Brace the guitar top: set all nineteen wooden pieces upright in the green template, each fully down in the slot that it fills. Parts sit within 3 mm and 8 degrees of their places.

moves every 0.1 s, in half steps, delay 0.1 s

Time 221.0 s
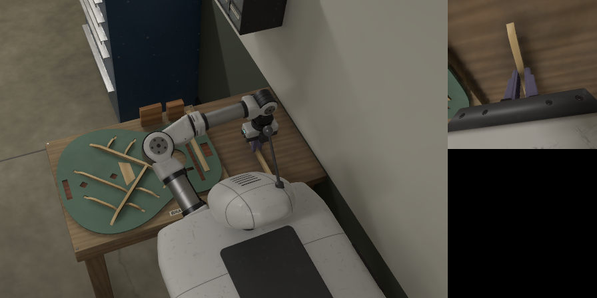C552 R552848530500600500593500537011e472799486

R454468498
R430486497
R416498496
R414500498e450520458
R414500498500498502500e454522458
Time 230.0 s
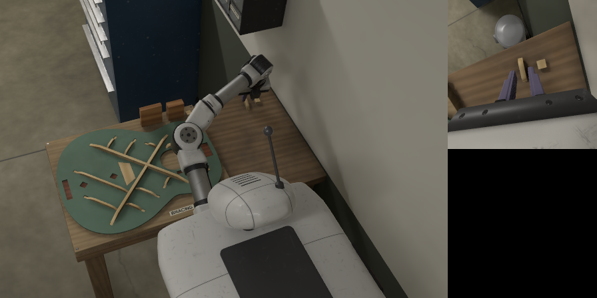C552 R546849587493595530597500523024e492808502

R498510502
R500512500
R500510500
R498510500
R498510500
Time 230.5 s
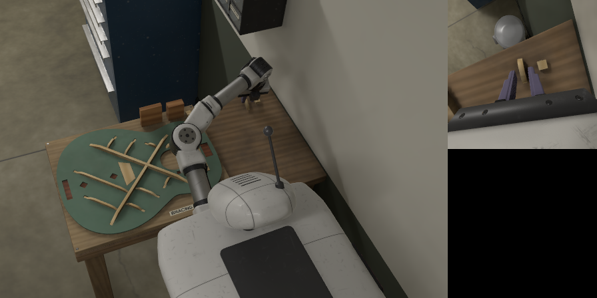C552 R546852587493595531597500522024e491809502

R500512500
R500512500
R500512500
R498508500
R500504500
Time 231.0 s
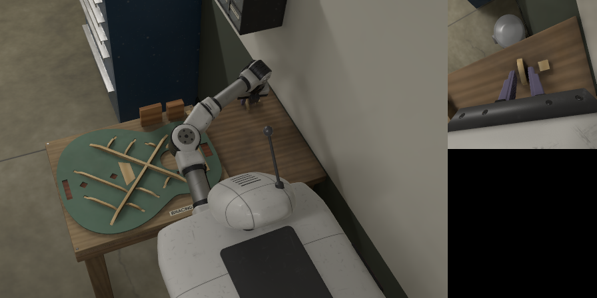C552 R546854588493595531597500522024e491810502

hold
R500500500500500500476
hold
hold
hold
hold
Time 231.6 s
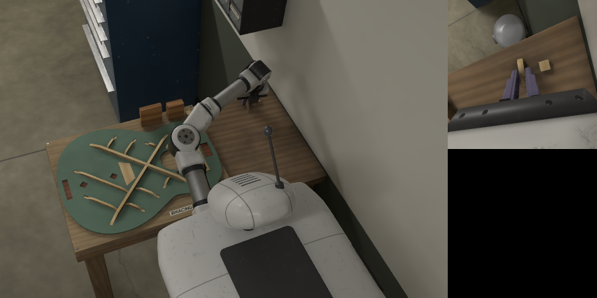C552 R546854588493595531597500522010e491810502

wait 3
R500494500
R500484500
R502470500
R500460498e508490500
R494452492500504500500
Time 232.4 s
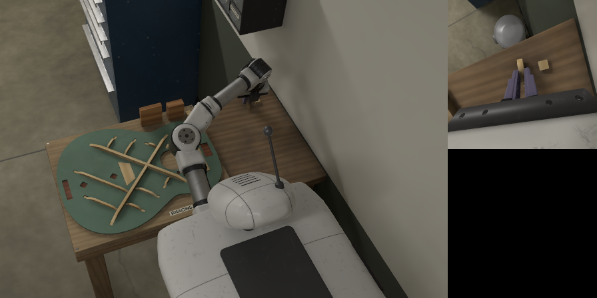C552 R546849587493595531597500522010e492808502

R487450479500510500500
R472464457500520500500
R461486436498530500500
R453498428498536500500
R453500424498536500500
